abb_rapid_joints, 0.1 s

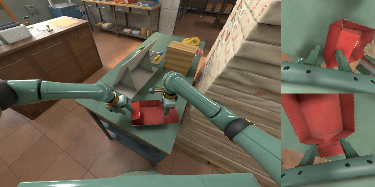R joints 44 26 -49 101 97 -135 10, 444 -149 79, 0 1 -100, 100 2 0, 64. L joints 83 34 -110 98 102 -45 73, 437 63 60, 1 -48 -88, 2 -88 48, 45. Torso joints 378. Base. Head -2 50. Camera 129 -3 590, 64 -2 -77, -3 -100 0
T_ROB_R: MoveAbsJ [44.1,25.7,-48.7,100.5,97.1,-134.7,10.1], vmax, fine, tool0;
T_ROB_R: g_MoveTo 64.5;
T_ROB_L: MoveAbsJ [83.2,34.1,-110.5,98.2,101.9,-45.3,72.8], vmax, fine, tool0;
T_ROB_L: g_MoveTo 44.6;
Set_torso [377.9];
Set_base [0.0,0.0,0.0];
Set_head [-1.8,50.1];

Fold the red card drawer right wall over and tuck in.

T_ROB_R: MoveAbsJ [44.4,25.8,-48.9,100.4,97.4,-135.0,10.2], vmax, fine, tool0;
T_ROB_L: MoveAbsJ [83.1,33.7,-110.7,97.8,101.6,-45.5,73.2], vmax, fine, tool0;
T_ROB_L: g_MoveTo 44.3;
Set_base [0.0,-0.1,0.0];
